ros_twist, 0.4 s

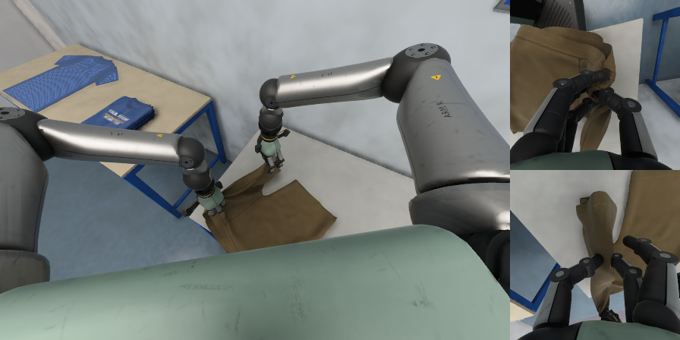R 528 -116 980, 1 0 -100, -87 -50 0, 0, tips 0 4 137, 23 49 147, 0 17 150, -23 49 147. L 369 109 940, 0 0 -100, 82 58 0, 0, tips 0 3 143, 23 7 141, 0 -13 148, -23 8 142. Base. Head -8 58. Camera 124 -10 1570, 52 -7 -85, -14 -99 0

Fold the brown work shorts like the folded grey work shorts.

right_twist: {linear: {x: -0.020, y: -0.014, z: 0.018}, angular: {x: 0.00, y: 0.00, z: -0.02}}
right_gripper: {position: 0.000}
right_thumb: {thumb_x: 0.000, thumb_y: 0.000, thumb_z: 0.000}
right_index: {index_x: 0.000, index_y: 0.000, index_z: 0.000}
right_middle: {middle_x: 0.000, middle_y: 0.000, middle_z: 0.000}
right_ring: {ring_x: 0.000, ring_y: 0.000, ring_z: 0.000}
left_twist: {linear: {x: -0.015, y: -0.014, z: 0.009}, angular: {x: 0.00, y: 0.00, z: 0.00}}
left_gripper: {position: 0.000}
left_thumb: {thumb_x: 0.000, thumb_y: 0.000, thumb_z: 0.000}
left_index: {index_x: 0.000, index_y: 0.000, index_z: 0.000}
left_middle: {middle_x: 0.000, middle_y: 0.000, middle_z: 0.000}
left_ring: {ring_x: 0.000, ring_y: 0.000, ring_z: 0.000}
cmd_vel: {linear: {x: 0.000, y: 0.000}, angular: {z: 0.000}}
head: {pan: 0.00, tilt: 0.00}
